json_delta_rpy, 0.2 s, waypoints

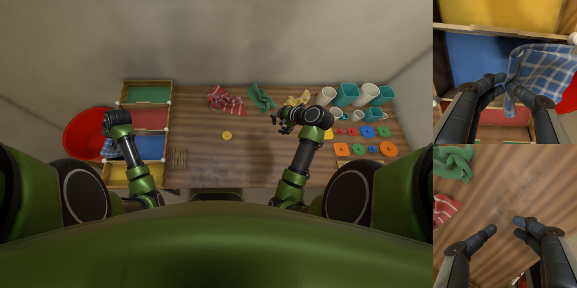R 458 -288 183, 14 0 -99, -71 -70 -10, 26, tips 0 -22 146, 12 21 147, -12 21 147. L 405 435 114, 0 0 -100, 0 100 0, 0, tips 0 9 145, 12 -6 146, -12 -5 147. Base. Head 0 69. Camera 88 0 905, 36 0 -93, 0 -100 0

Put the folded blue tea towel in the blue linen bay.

{"right": {"position": {"x": 0.0, "y": 0.3, "z": 0.1}, "rotation": {"roll": -0.1, "pitch": 0.2, "yaw": 0.4}, "thumb": {"thumb_x": 0.0, "thumb_y": 0.1, "thumb_z": 0.2}, "index": {"index_x": 0.0, "index_y": 0.1, "index_z": -0.1}, "middle": {"middle_x": 0.0, "middle_y": 0.1, "middle_z": -0.1}}, "left": {"position": {"x": 1.0, "y": -10.9, "z": 6.0}, "rotation": {"roll": 0.1, "pitch": 0.0, "yaw": -0.1}, "thumb": {"thumb_x": 0.0, "thumb_y": -5.5, "thumb_z": -2.5}, "index": {"index_x": 0.0, "index_y": 3.7, "index_z": -1.5}, "middle": {"middle_x": 0.0, "middle_y": 6.0, "middle_z": -3.1}}, "base": {"forward": 0.2, "left": 0.6, "turn_left": 0.0}, "head": {"pan": 0.0, "tilt": -0.1}}
